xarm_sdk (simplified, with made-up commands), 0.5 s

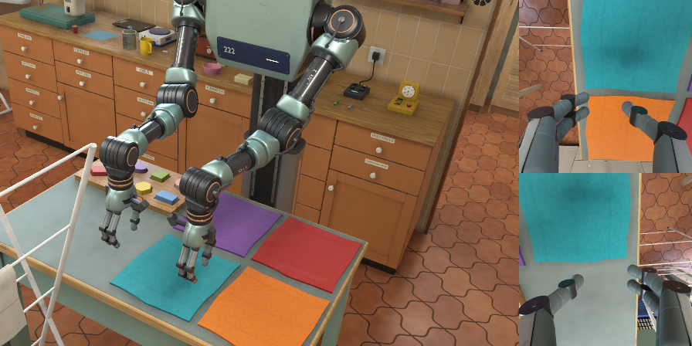R 579 -111 952, 1 1 -100, 100 -4 1, 62, tips 0 -40 146, 12 39 147, -12 39 147. L 590 119 951, 0 0 -100, -100 4 0, 46, tips 0 32 145, 12 -31 147, -12 -31 147. Base. Camera 1418 609 1811, -79 -34 -52, -44 89 9
right.set_servo_cartesian([578.9, -111.4, 952.5, 179.5, -0.4, 87.8])
right.set_gripper_position(415)
right.move_thumb(0.0, -39.9, 145.7)
right.move_index(11.5, 38.8, 146.7)
right.move_middle(-11.5, 38.8, 146.5)
left.set_servo_cartesian([590.0, 118.6, 951.2, -179.8, 0.2, -92.2])
left.set_gripper_position(307)
left.move_thumb(0.0, 31.8, 145.3)
left.move_index(11.5, -30.8, 146.8)
left.move_middle(-11.5, -30.8, 146.8)
base.move(0.0, 0.0, 0.0)

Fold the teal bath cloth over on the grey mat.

right.set_servo_cartesian([586.0, -107.0, 948.5, 179.8, -0.2, 87.8])
right.set_gripper_position(417)
right.move_thumb(0.0, -39.8, 145.8)
right.move_index(11.5, 39.6, 146.7)
right.move_middle(-11.5, 39.1, 146.6)
left.set_servo_cartesian([597.6, 124.0, 946.3, -180.2, 0.0, -92.2])
left.move_thumb(0.0, 32.1, 145.9)
left.move_index(11.5, -31.0, 146.9)
left.move_middle(-11.5, -31.0, 146.9)
base.move(1.2, 1.0, 0.0)
